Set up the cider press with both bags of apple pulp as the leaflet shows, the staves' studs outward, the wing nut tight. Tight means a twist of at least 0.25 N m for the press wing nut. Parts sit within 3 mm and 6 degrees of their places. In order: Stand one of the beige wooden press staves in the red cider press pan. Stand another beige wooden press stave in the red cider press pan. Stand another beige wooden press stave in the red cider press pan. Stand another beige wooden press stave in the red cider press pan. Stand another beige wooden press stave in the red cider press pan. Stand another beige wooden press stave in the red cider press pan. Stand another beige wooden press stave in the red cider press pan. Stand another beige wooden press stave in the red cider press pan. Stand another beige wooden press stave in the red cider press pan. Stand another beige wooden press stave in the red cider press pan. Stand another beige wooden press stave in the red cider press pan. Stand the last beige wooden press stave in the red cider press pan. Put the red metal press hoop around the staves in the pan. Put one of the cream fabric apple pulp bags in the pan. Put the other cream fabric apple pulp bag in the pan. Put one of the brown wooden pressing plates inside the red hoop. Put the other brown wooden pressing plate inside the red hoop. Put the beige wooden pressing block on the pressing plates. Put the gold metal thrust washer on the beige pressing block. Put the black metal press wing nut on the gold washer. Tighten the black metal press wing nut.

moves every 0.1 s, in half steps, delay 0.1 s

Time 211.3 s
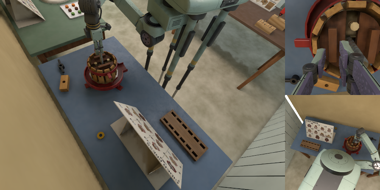C560 R454651406500600500549500413022e467614492

hold
hold
R502516500e511486506
R504532499e518478511
R504536501e512492510
R502536502e504508507
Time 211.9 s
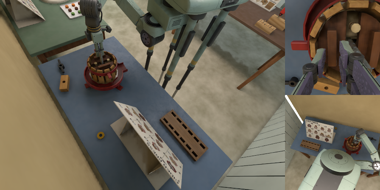C560 R455656405500600500549500413022e469611493

R500528500
R500520498
R500512498
R500508500
R500504500
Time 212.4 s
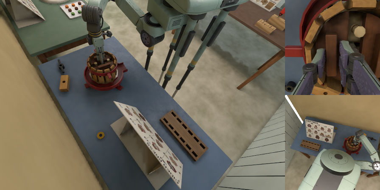C560 R455662405500600500549500413022e469614494

hold
R500500500500500500479
hold
hold
hold
hold
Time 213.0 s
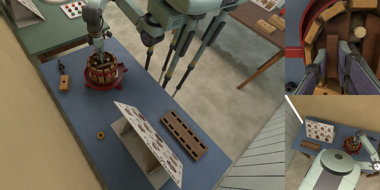C560 R455662405500600500549500413016e469614494

hold
hold
R500496498
R497496496
R497500496
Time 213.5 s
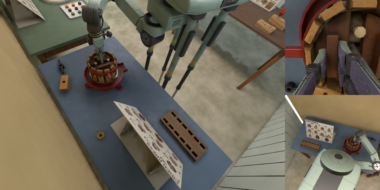C560 R455661405500600500549500413015e469613493

R500504498
hold
hold
R500500500500500500514
R500500500500500500507
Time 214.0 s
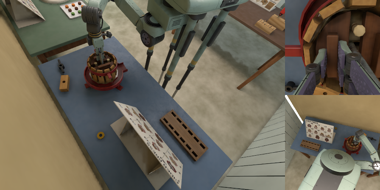C560 R454662405500600500549500413016e468614493

hold
hold
R500496500
R500476500
R498454500500502500500
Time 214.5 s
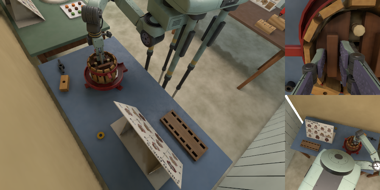C560 R454660405500600500549500413023e468613493

R491440496500510500500
R478440490500524500500
R451466479500548500500e500452469
R424496468500572500500e486462460
R405520462500588500500e462496450
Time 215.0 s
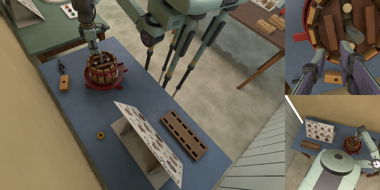C560 R446648401500600500524500403023e469605489

R398536459500594500540e453514446
R396546457500596502540e448528443
R400550459500596502540e454524444
R398556459500598502539
R399562463500598502500
